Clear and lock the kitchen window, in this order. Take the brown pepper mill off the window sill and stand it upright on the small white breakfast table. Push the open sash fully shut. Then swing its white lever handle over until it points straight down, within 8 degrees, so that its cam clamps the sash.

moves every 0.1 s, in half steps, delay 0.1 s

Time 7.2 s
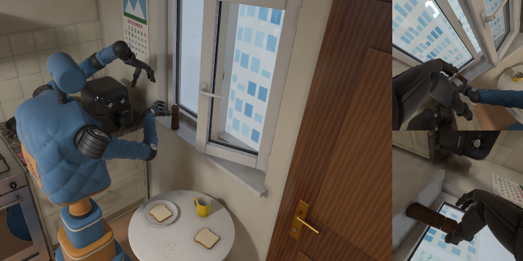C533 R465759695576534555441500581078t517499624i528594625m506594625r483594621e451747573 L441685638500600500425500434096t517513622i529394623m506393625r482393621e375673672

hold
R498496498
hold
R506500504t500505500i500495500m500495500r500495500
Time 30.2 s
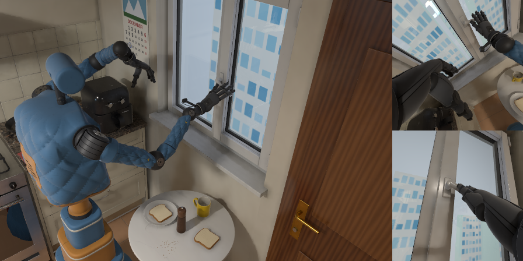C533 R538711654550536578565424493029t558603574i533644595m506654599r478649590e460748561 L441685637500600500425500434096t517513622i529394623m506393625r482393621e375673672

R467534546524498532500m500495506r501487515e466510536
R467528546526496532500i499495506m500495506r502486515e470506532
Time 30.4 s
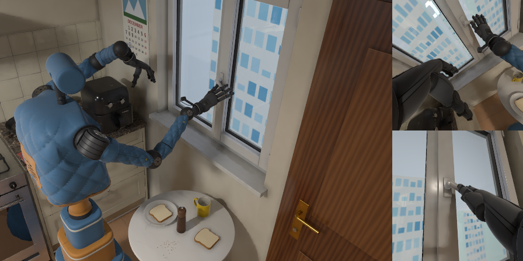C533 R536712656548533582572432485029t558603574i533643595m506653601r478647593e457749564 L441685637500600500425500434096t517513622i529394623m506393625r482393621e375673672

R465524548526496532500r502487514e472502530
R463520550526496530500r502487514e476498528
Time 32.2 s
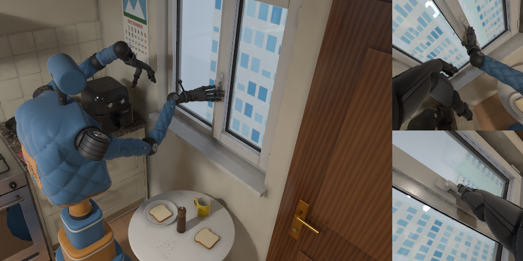C533 R523704671540496591591509460029t558603574i533643596m506654600r478645596e451741578 L441685637500600500425500434096t517513622i529394623m506393625r482393621e374674673

Rm500496503
Ri499496504m500497501
R468492526i500497503e504500496
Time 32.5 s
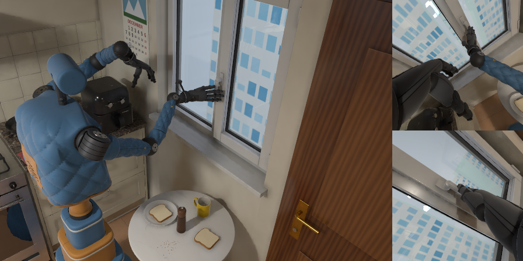C533 R523704671541496591591509460029t558603574i533644596m506654601r478645597e451741578 L441685637500600500425500434096t517513622i529394623m506393625r482393621e374674673

R474492504i499496504m500499499r501489511e518510475
R465494480i499496503m500501498e519526461
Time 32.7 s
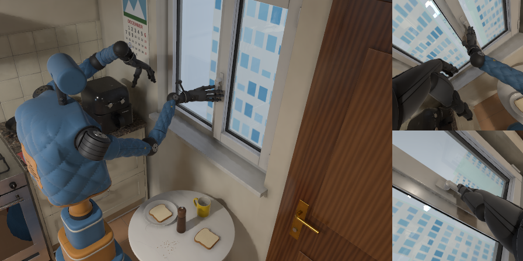C533 R522703671539495592592510462028t558603574i533643596m506651602r478644597e453742575 L441685638500600500425500434096t517513622i529394623m506393625r482393621e374673673

R451494455i499496503m500502500e513542453
R438494438i500498500e514544445
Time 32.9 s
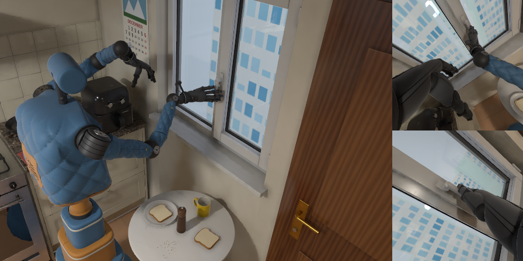C533 R517703666537494593593511464026t558603574i533639602m506653600r479640601e454747570 L441685639500600500425500434096t517513622i529394623m506393625r482393621e374673673

R431496427i500502497m500500501e514540441
R435498427i500503496r499505495e516530439
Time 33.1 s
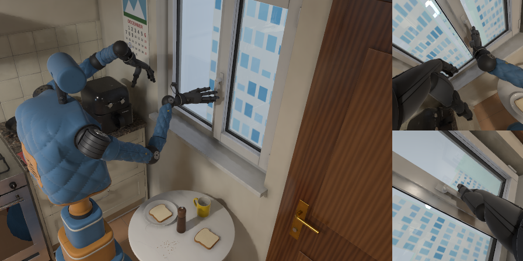C533 R512703661536494593593511464027t558603574i533638601m506654601r479635606e456751564 L440685638500600500425500434096t517513622i529394623m506393625r482393621e375673672

R438498436i500504496r499508492e509524451
R445498448r499508492e500522466
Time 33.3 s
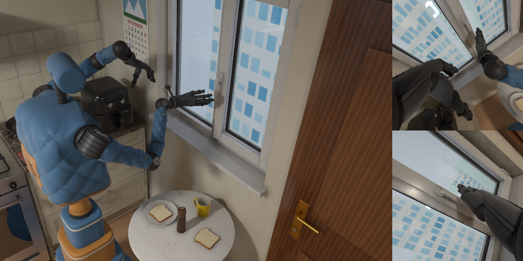C533 R505703653536494593593511465027t558603574i533641598m506653602r479637604e457754558 L441685637500600500425500434096t517513622i529394623m506393625r482393621e375673672

R453498461r499505495e502516472
R468496476e507504480
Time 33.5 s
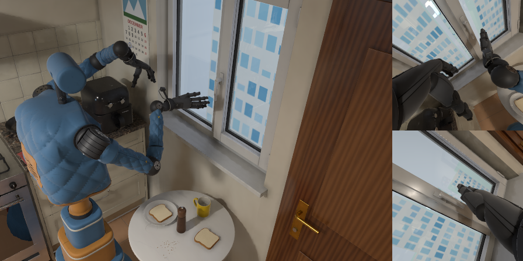C533 R500704648536494593593512465028t558603574i533643597m506653602r478642599e457756554 L441685637500600500425500434096t517513622i529394623m506393625r482393621e375673672

R485496489e507498492
hold
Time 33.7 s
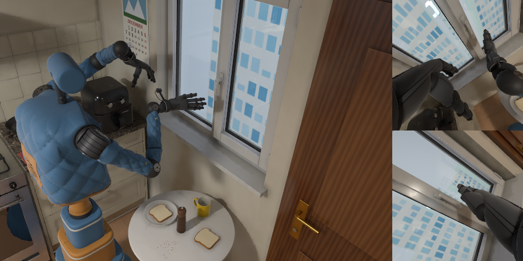C533 R497703646536493593593512465028t558603574i533643597m506653602r478644597e457756553 L441685638500600500425500434096t517513622i529394623m506393625r482393621e375673672

hold
hold
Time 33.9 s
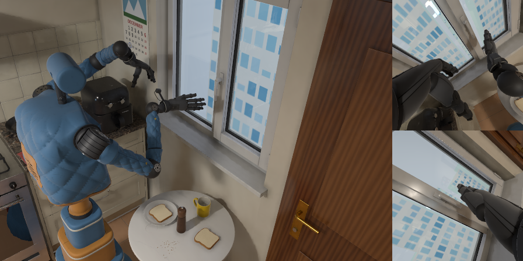C533 R497704646536493593593512465028t558603574i533643597m506653602r478644597e457756553 L441685638500600500425500434096t517513622i529394623m506393625r482393621e375673672

hold
hold
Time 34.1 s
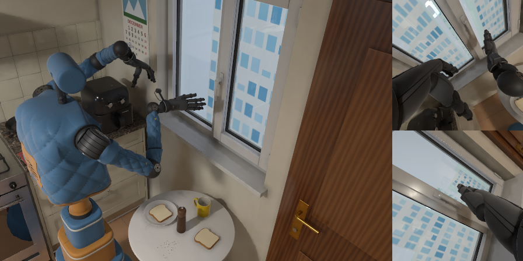C533 R497703646536493593593512465028t558603574i533643597m506653602r478644597e458756553 L441685638500600500425500434096t517513622i529394623m506393625r482393621e375673672

hold
hold
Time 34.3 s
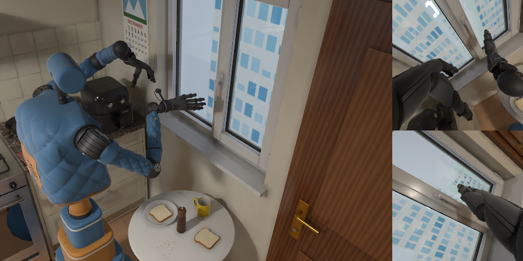C533 R497703646536493593593512465028t558603574i533643597m506653602r478644597e458756553 L441685638500600500425500434096t517513622i529394623m506393625r482393621e375673672

hold
hold
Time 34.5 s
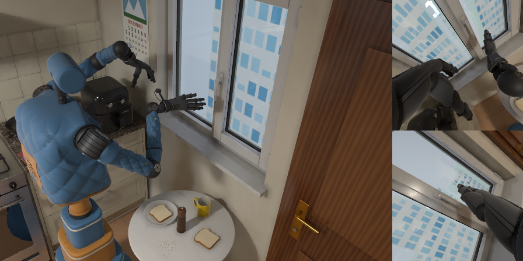C533 R497703646536493593593512465028t558603574i533643597m506653602r478644597e457756553 L441685638500600500425500434096t517513622i529394623m506393625r482393621e375673672

done
